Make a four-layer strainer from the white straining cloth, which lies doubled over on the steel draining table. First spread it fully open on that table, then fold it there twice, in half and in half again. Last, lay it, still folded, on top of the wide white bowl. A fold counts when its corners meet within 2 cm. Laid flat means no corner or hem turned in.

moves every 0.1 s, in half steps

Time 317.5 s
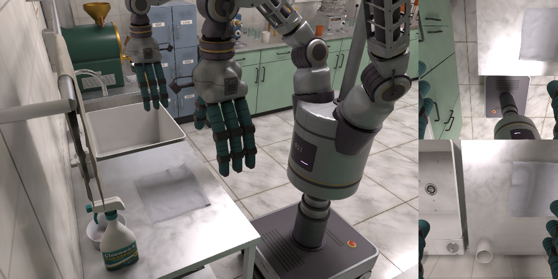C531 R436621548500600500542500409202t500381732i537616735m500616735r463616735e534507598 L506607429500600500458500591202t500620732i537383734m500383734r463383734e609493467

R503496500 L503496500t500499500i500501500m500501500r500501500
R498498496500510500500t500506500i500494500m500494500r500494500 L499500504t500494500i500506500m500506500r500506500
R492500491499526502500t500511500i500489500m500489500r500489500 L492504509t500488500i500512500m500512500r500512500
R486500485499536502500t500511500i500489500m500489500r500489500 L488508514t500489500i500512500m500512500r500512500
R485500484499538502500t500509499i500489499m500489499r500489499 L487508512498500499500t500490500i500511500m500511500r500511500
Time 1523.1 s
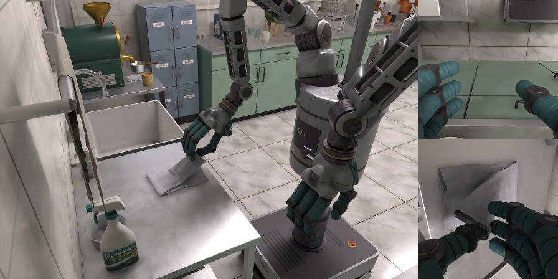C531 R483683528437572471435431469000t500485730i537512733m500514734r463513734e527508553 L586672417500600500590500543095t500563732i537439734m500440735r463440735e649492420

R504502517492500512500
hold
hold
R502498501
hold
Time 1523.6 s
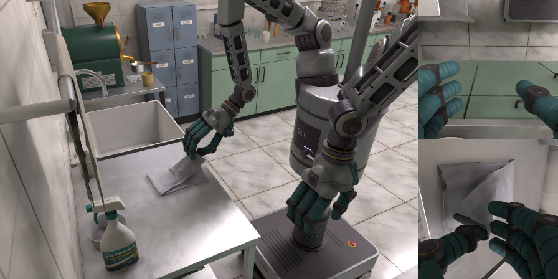C531 R483684529435569469437428471000t500485730i537512733m500514734r463513734e523513553 L586672417500600500590500543095t500563732i537439734m500440735r463440735e649492420

hold
R500498503
hold
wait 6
R492478488503500497500
R483458474505500491500
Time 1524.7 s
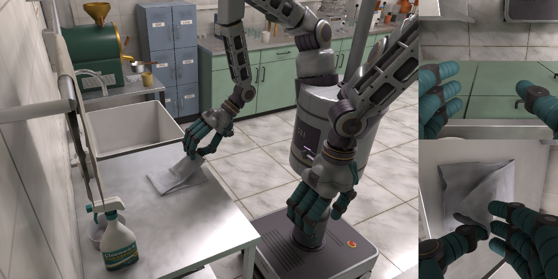C531 R482683528435570470437428470000t500485730i537512733m500514734r463513734e524512553 L586672417500600500590500543095t500563732i537439734m500440735r463440735e650492420

R476448466506500487500
R474448466506500487500
R468450467505500488500
R465452467505500488500
R462454470505500488500
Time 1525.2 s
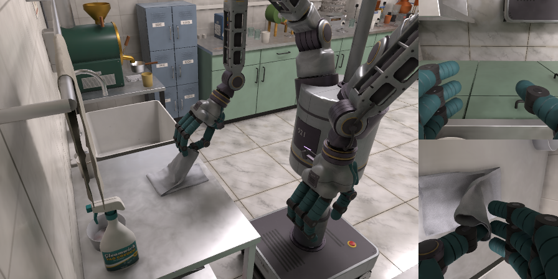C531 R475671519443578473429438467000t500485730i537512733m500514734r463513734e537494558 L586672417500600500590500543095t500563732i537439734m500440735r463440735e649492420

R459456467506500490500
R452458467508500488500
R444456464506500490500
R433454461505500488500
R428454458505500488500
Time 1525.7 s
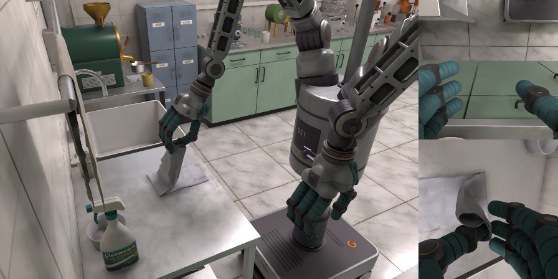C531 R461661509453586478423448463000t500485730i537512733m500514734r463513734e546487555 L586672417500600500590500543095t500563732i537439734m500440735r463440735e649492420

R425454456506500490500
R426458457506502490500
R433464461505502491500
R442470469504500493500
R462480483504500495500
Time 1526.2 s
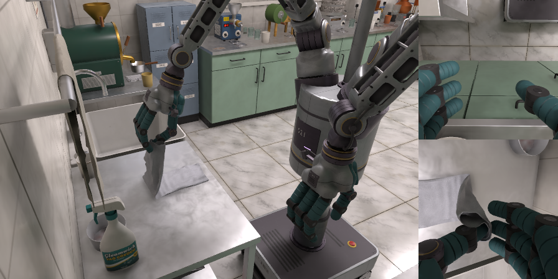C531 R443652498465592483417461461000t500485730i537512733m500514734r463513734e547492545 L586672417500600500590500543095t500563732i537439734m500440735r463440735e649492420

R483488496
R506498505498500506500
R522504514495500509500
R538512523494500510500
R546516527495500512500
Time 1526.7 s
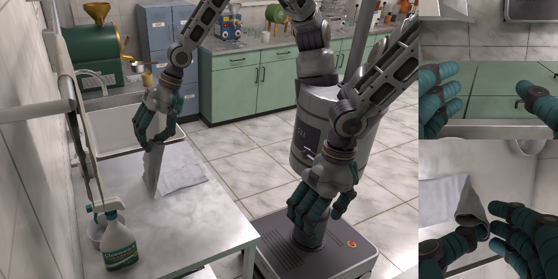C531 R444652499462591482418458462000t500485730i537512733m500514734r463513734e547491546 L586672417500600500590500543095t500563732i537439734m500440735r463440735e650492420

R553520530495500509500
R556520527496500507500
R553522530498500506500
R551522526498500506500
R547526528496500507500
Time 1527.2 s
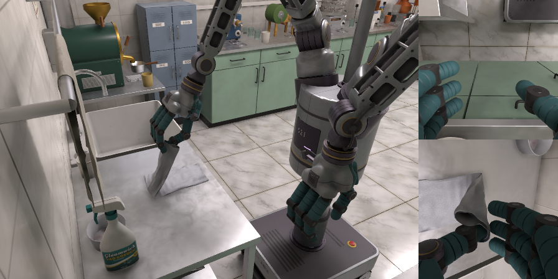C531 R458658505454586479422449463000t500485730i537512733m500514734r463513734e548487551 L586672417500600500590500543095t500563732i537439734m500440735r463440735e649492420

R547530525495500509500
R546534527495500509500
R547536525493498508500
R546538524493498508500
R544538522495500509500
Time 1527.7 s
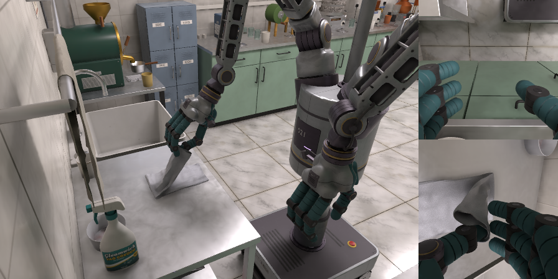C531 R469667511446580475428440466000t500485730i537512733m500514734r463513734e542490554 L586672417500600500590500543095t500563732i537439734m500440735r463440735e650492420

R543536521496500507500
R540532521496500507500
R537528521495500506500
R534526519495500506500
R532526518498500506500
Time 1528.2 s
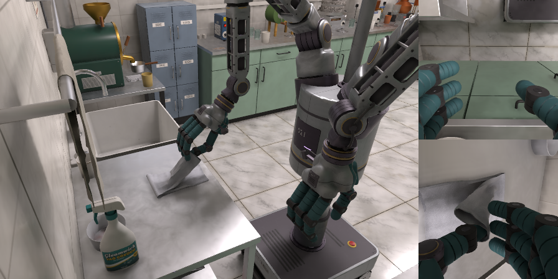C531 R479676516440575472432434469000t500485730i537512733m500514734r463513734e535500551 L586672417500600500590500543095t500563732i537439734m500440735r463440735e649492420

R531524516498498506500
R531524516498498506500
R528522516496500505500
R525520514496500505500
R521516513496500505500
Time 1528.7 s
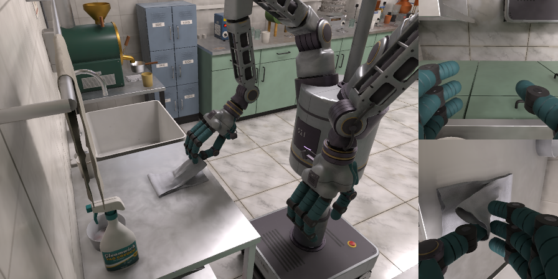C531 R486682519436571470436429470000t500485730i537512733m500514734r463513734e530510546 L586672417500600500590500543095t500563732i537439734m500440735r463440735e649492420

R515510510
hold
hold
hold
hold
hold
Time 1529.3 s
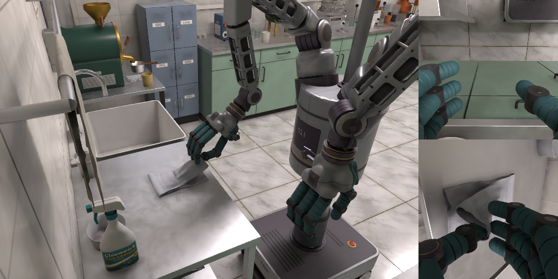C531 R488683520435570469437428471000t500485730i537512733m500514734r463513734e528513544 L586672417500600500590500543095t500563732i537439734m500440735r463440735e649492420

R485498511
R470498519500500503500
R463498524
R468498522499500502500
R473496519497500503500
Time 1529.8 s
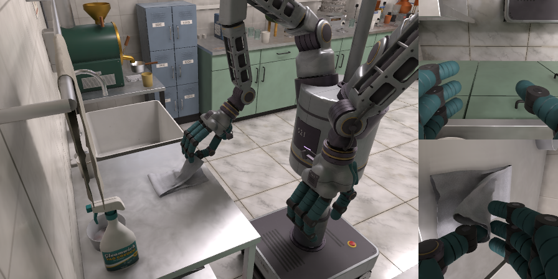C531 R481684524434569469438427471000t500485730i537512733m500514734r463513734e526513549 L586672417500600500590500543095t500563732i537439734m500440735r463440735e649492420

R478496516
R485498514
R489498509497500503500
R495502506
R500510506499500504500
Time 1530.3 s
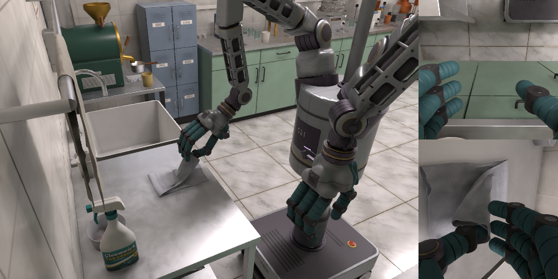C531 R477684526433567468440426472000t500485730i537512733m500514734r463513734e523515552 L586672417500600500590500543095t500563732i537439734m500440735r463440735e649492420

R503516505499502504500
R505522504499502504500
R502522504497500503500
R505522504497500503500
R507514501497500503500
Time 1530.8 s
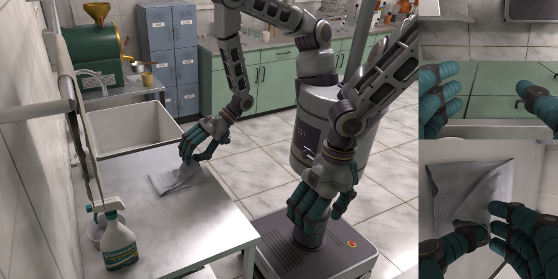C531 R478690526431564468442423473000t500485730i537512733m500514734r463513734e519524549 L586672417500600500590500543095t500563732i537439734m500440735r463440735e649492420

R514510499
R520508496500500503500
R525508493499500504500
R528506490
R526506491497500503500
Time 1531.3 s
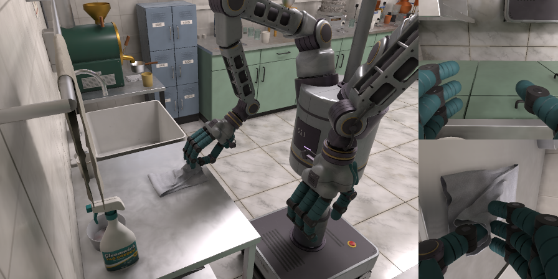C531 R483693524429562467444422474000t500485730i537512733m500514734r463513734e519530544 L586672417500600500590500543095t500563732i537439734m500440735r463440735e649492420

R525504490
R523504491
R523502491499500502500
R522504493
R519502493
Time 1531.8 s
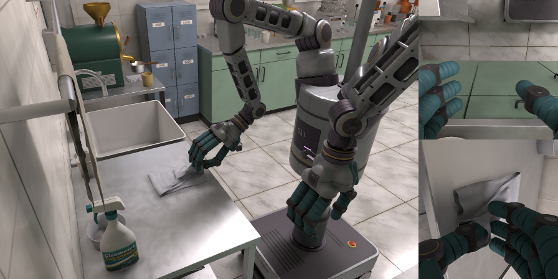C531 R489694521428561467445421474000t500485730i537512733m500514734r463513734e520535539 L586672417500600500590500543095t500563732i537439734m500440735r463440735e649492420

R518502492499498502500
R519502490
R518500492
R511498496
R504498501
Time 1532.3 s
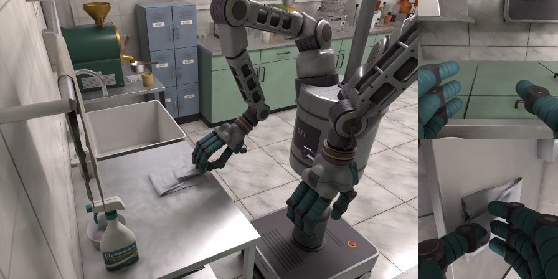C531 R493695519428560466445420474000t500485730i537512733m500514734r463513734e521538536 L586672417500600500590500543095t500563732i537439734m500440735r463440735e649492420

hold
hold
hold
R499482504501500498500
R495466506502500494500
R490458505504500493500
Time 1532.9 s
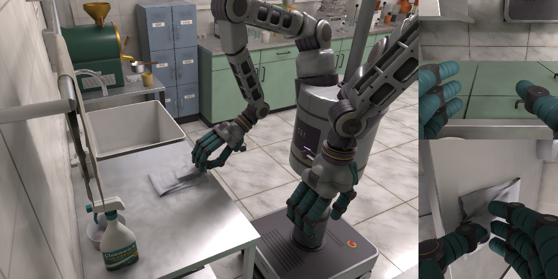C531 R492692519429562466444421474000t500485730i537512733m500514734r463513734e521533538 L586672417500600500590500543095t500563732i537439734m500440735r463440735e649492420

R488458505505500491500
R485456503505500491500
R483454498504500490500
R478452494505502488500
R474450493505500488500
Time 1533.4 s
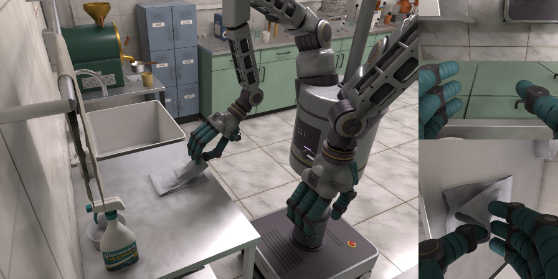C531 R488682519434569469438427471000t500485730i537512733m500514734r463513734e528512547 L586672417500600500590500543095t500563732i537439734m500440735r463440735e649492420

R466446487505500488500
R456442483506500487500
R445440478507500485500
R437440475507500485500
R434444472506500487500
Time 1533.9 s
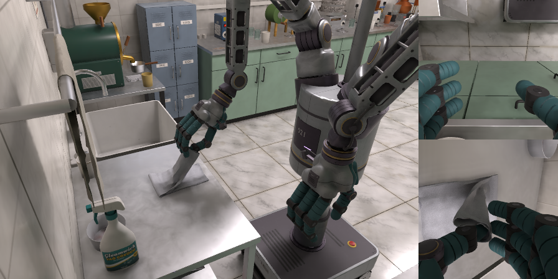C531 R476668513443578473430437467000t500485730i537512733m500514734r463513734e539492558 L586672417500600500590500543095t500563732i537439734m500440735r463440735e649492420

R433448471506502487500 L499496504t500497500i500503501m500503500r500503500
R430454471507502485500 L491496516t500492500i500508501m500509500r500508500
R431458467509500484500 L481496534t500488500i500512500m500512500r500512500
R427460466510500482500 L466496558t500488500i500512500m500512500r500512500
R422462464510500482500 L452496577t500488500i500513500m500513500r500512500
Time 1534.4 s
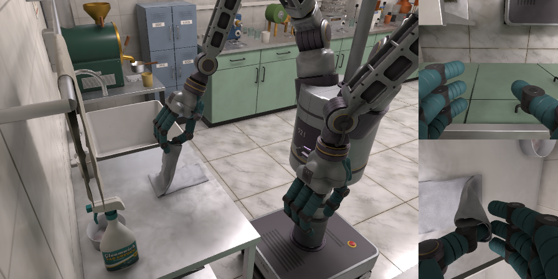C531 R457657505457588479421452463000t500485730i537512733m500514734r463513734e548487552 L582672423500600500590500543075t500554732i537450735m500450735r463450735e645492421

R421468463509500484500 L440496591t500488500i500512500m500513500r500512500e436512500
R424476466508502488500 L436496595t500488500i500512500m500513500r500512500e432516499
R428486467504502495500 L437496591t500488500i500513500m500513500r500512500e431518503
R435496468502500501500 L438498587t500488500i500513500m500513500r500512500e432520505
R436508471 L434498583t500488500i500513500m500511500r500512500e429524505
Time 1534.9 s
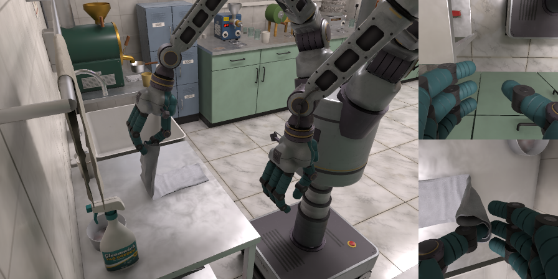C531 R438653495468594485415465460000t500485730i537512733m500514734r463513734e545498538 L566672446501600499590500543038t500537732i537469735m500470735r463468735e628494423

R434516469 L428498580t500489500i500506500m500506500r500505500e427528505
R431526469 L421500579t500495500i500504500m500504500r500506500e421532508
R433534468 L416502578t500499500r500501500e419536511
R438536470 L412502577t500497499i500504499m500503499r500504499e417536516
R444532476 L412500574t500498500i500501500m500500499r500501500e420538518
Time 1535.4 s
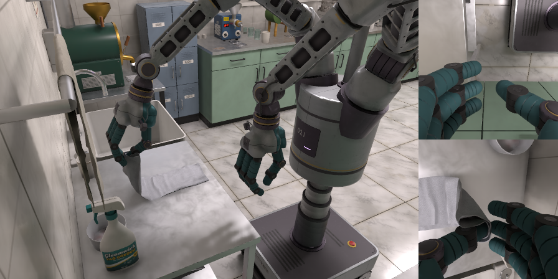C531 R420660486468594485415465460000t500485730i537512733m500514734r463513734e535515532 L545673467501600500590499543022t500528732i537477735m500477735r463476735e607501427

R456526480 L414502571t500497499i500502499m500501499r500502499e424538521
R466522487 L417502568t500499500i500499500m500499500r500501500e427540524
R481514491 L421504564e430538526
R491506498 L422504559e434538527
L423506558e435540529
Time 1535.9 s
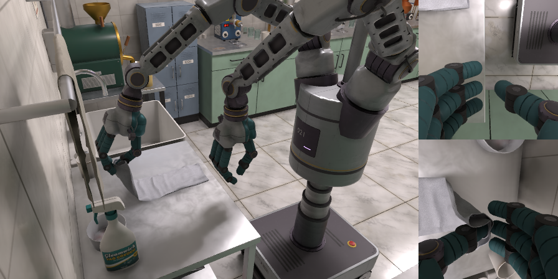C531 R411665482467593485416463460000t500485730i537512733m500514734r463513734e530525530 L523675484502600500590498543020t500526732i537477734m500478734r463478734e587511435

L423508558e438542531
L422510557e439544534
L420512555r500499500e439546537
L420514552e440548538
L421516551e443548541
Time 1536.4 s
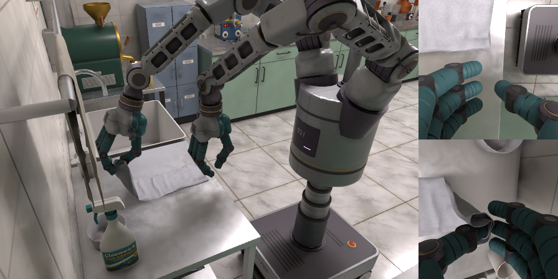C531 R411665482466593484416462460000t500485730i537512733m500514734r463513734e530525531 L502678499502600500590498543020t500526732i537477734m500478734r463477734e571522445

R503496503 L427516548e449546540
L432516544e453546539
L439518537e459546536
L444520534e463544534
L454520526e469540529
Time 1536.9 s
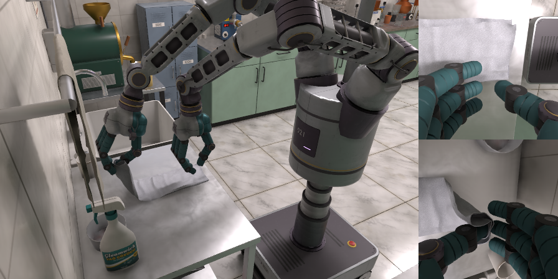C531 R411665482466593484416462461000t500485730i537512733m500514734r463513734e530524531 L484684510503600500590498543020t500526732i537477734m500478734r463477734e558535456

L460518521e476534524
L470520516e480532520
L475520513e483530517
L481522510e485532511
L483524507
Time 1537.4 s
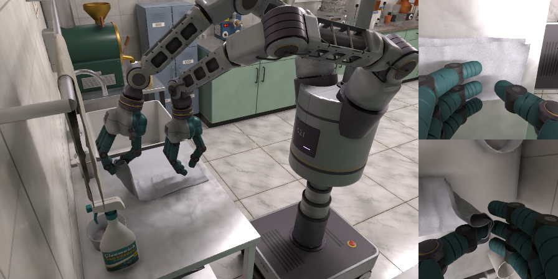C531 R411665482466593484416462460000t500485730i537512733m500514734r463513734e530524531 L476690515502600500590498543020t500526732i537477734m500478734r463477734e553543462

L488526505
L492524503
L496514502
hold
hold
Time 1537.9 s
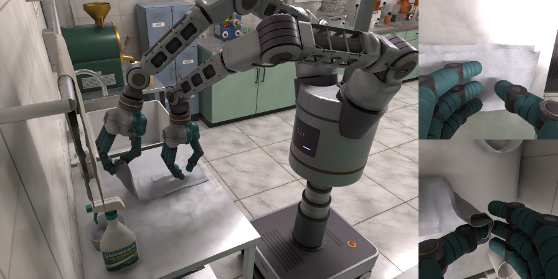C531 R411666482466593484416462460000t500485730i537512733m500514734r463513734e530524531 L473696516501600500590499543020t500526732i537477734m500478734r463477734e551547464

hold
hold
L503496500
R503496500 L504496498
R504496498 L505496497
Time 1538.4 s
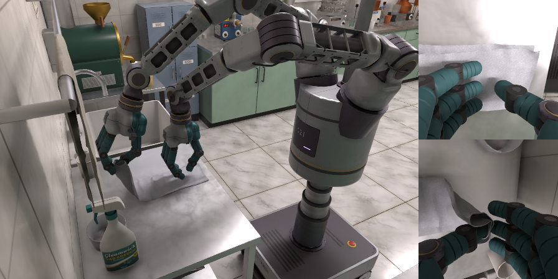C531 R411665482466593484416462460000t500485730i537512733m500514734r463513734e530524531 L473696516500600500590500543020t500526732i537477734m500478734r463477734e551546463

hold
hold
hold
hold
hold
hold
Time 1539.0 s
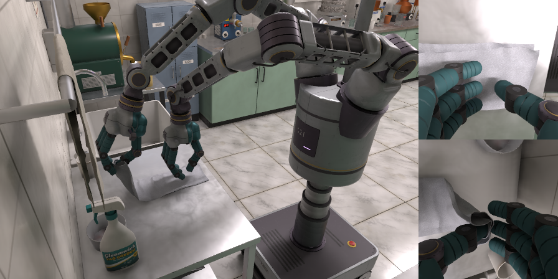C531 R412666482466593484416462460000t500485730i537512733m500514734r463513734e530524530 L473696516500600500590500543020t500526732i537477734m500478734r463477734e551546463

hold
hold
L510490504497500503500t500504500i500495500m500495500r500496500
L518482507498500506500t500510500i500490500m500489500r500490500
L523480510498502506500t500515500i500485500m500485500r500485500
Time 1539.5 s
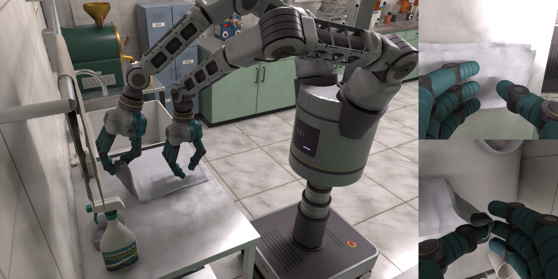C531 R412666482466593484416463460000t500485730i537512733m500514734r463513734e530524530 L475694517497600499590503543032t500531732i537471734m500471734r463471734e552543463

L525482508499500504500t500518500i500483500m500483500r500482500
L522486508496500505500t500519500i500482500m500482500r500482500
L520488507496500505500t500519500i500482500m500482500r500482500
L521490510499500504500t500513500r500488500
L523490507499500504500
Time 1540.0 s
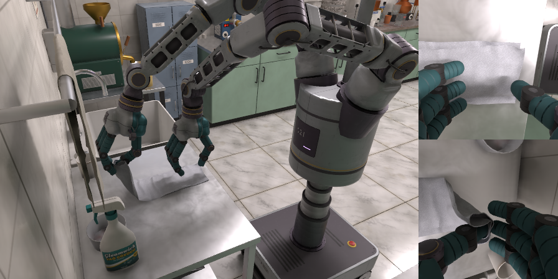C531 R412666482466593484416463460000t500485730i537512733m500514734r463513734e530525530 L480691519492600497590508543081t500555732i537446734m500447734r463446734e554535464

L523492507497500503500
L522492508496500505500e500492506
L521496510498500506500e500494506
L521496510498500506500
L522498508496500505500
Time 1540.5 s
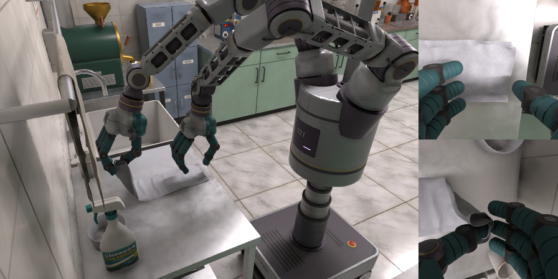C531 R412666482466593484416463460000t500485730i537512733m500514734r463513734e530525530 L485691521487599494589515542083t500557732i537445734m500445734r463445734e556529467

L521498510495502506500
L523504510496500507500
L525506511496500507500
L526510509495500509500
L524510513495500509500
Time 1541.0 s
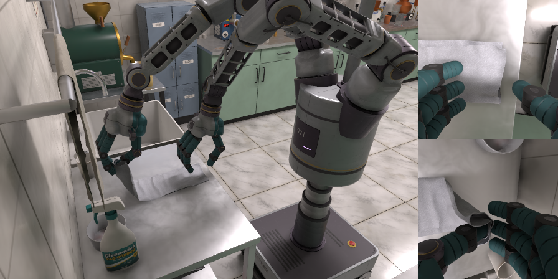C531 R412666482466593484416463460000t500485730i537512733m500514734r463513734e530525530 L491693523479597490588523542083t500557732i537445734m500445734r463445734e555524474

L523514510496500507500
L522514511496500507500
L520516507496500507500
L518514507496500507500
L513512503
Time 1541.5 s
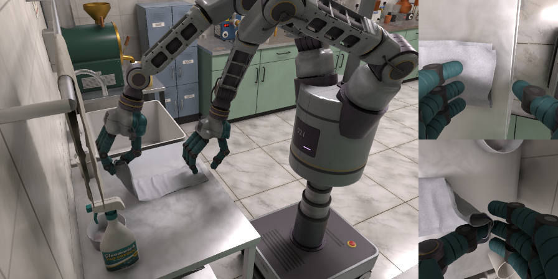C531 R412665482466593484416463460000t500485730i537512733m500514734r463513734e530525530 L495698525473595487586530541083t500557732i537445734m500445734r463445734e554523481

L510512504497502503500
L506512502
L504512501499500502500
L503510500
L503510500
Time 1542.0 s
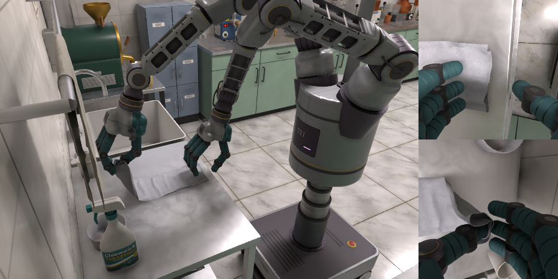C531 R412666482466593484416462460000t500485730i537512733m500514734r463513734e530525530 L495701526471595486586532540083t500557732i537445734m500445734r463445734e552526483

L503510500500500503500
L503510500
L506510500
L503508500
L503504500
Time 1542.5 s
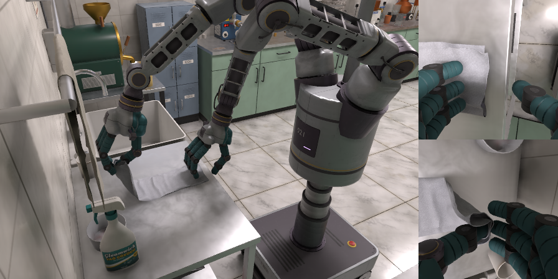C531 R412665482466593484416462460000t500485730i537512733m500514734r463513734e530525530 L495705526470594486586533540083t500557732i537445734m500445734r463445734e551529483

hold
hold
R502496501 L500502503499500502500
R500496503 L498506509497500503500
L499506507500500500500
R503496503 L500502503
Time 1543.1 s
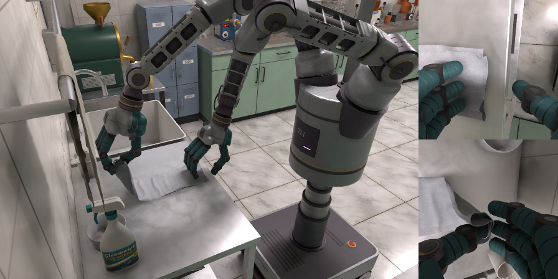C531 R411666483466593484416462460000t500485730i537512733m500514734r463513734e530525531 L495706527470594485585534540083t500557732i537445734m500445734r463445734e550531485

R507496501 L501498498501500498500
R511496502 Lt500498500i500503500m500502500r500502500
R513496503 L506498500i500501500m500501500r500501500
R513494506 L509500502499500502500i500502500m500502500r500502500
R513496506 L510500504499500504500i500501500m500500501r500501500
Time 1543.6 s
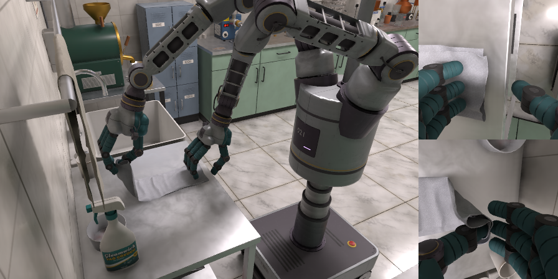C531 R413666483466593484416462460000t500485730i537512733m500514734r463513734e531523531 L495706527470594486585533540081t500556732i537446734m500446734r463446734e550531485

R512496505 L510498504t500496499i500502500m500502500r500502500
R512496505 L509498502497500503500t500495500i500505500m500504500r500504500
R513496503 L507498501497500503500m500505500r500505500
R512496505 L509498502499500504500t500496500i500505500m500505500r500505500
R512496505 L509498502499500504500t500496500i500505500m500505500r500505500
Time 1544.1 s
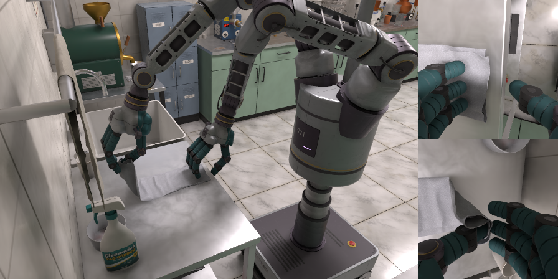C531 R416666485466593484416462460000t500485730i537512733m500514734r463513734e532520531 L497706528466593484584537540073t500551732i537450735m500450735r463450734e549531486

R512498505 L509498502498500506500t500496500i500505500m500505500r500505500
R513498503 L507498504498500506500t500496500i500505500m500505500r500505500
R513496503 L507498504496500505500t500496500i500505500m500505500r500505500
R513494503 L507498504496500505500t500496500i500505500m500505500r500505500
R513496506 L510498504498500506500t500496500i500505500m500505500r500505500
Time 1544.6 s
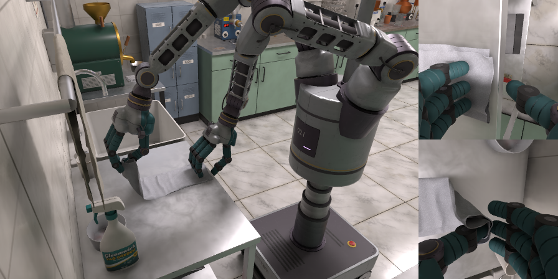C531 R418666486466593484416462461000t500485730i537512733m500514734r463513734e533518532 L498706528462591482582542539061t500545732i537456735m500457735r463457734e548532488

R512496505501500498500 L510500504498502506500t500496500i500505500m500505500r500505500
R513498503 L510500501498500506500t500496500i500505500m500505500r500505500
R513498503 L509500502496500507500t500499500i500501500m500501500r500501500
R513498506 L509500502496500507500t500496499i500502499m500502499r500502499
R512496505 L510498504496500507500t500496500i500505500m500505500r500505500
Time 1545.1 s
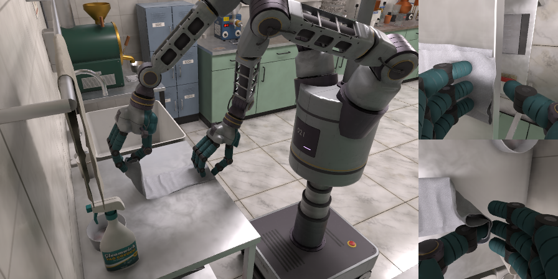C531 R421666487466593484416463460000t500485730i537512733m500514734r463513734e534517532 L500707529456587480579549537052t500541731i537461734m500461734r463461734e547535490

R512494505 L509498502496500507500
R513496503 L509498502495500509500t500497501
R513496503 L509500502495500509500t500497501i500505500m500505500r500505500
R513496503 L509500505494500510500t500496500i500505500m500505500r500505500
R512496505 L509498505494500510500t500495500i500505500m500505500r500505500
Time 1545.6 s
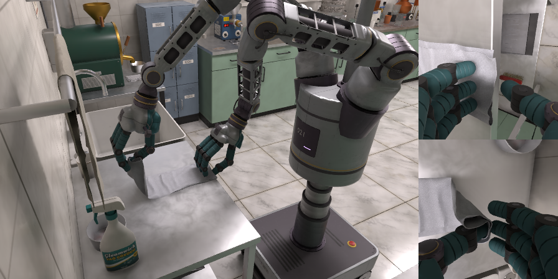C531 R423666488466593484416463460000t500485730i537512733m500514734r463513734e535514533 L501707530449583476575556535040t500536732i537468735m500468735r463468735e545538493

R513498506 L510500504495500512500t500495500i500505500m500505500r500505500
R512498505 L510500501494500513500t500495500i500505500m500505500r500504500e489526531
R512496505 L510500501494500513500t500499500i500501500m500501500r500501500
R512496505 L510500504493500515500t500495499i500503499m500503499r500503499
R513496506 L510500504491500516500t500496500i500505500m500505500r500505500
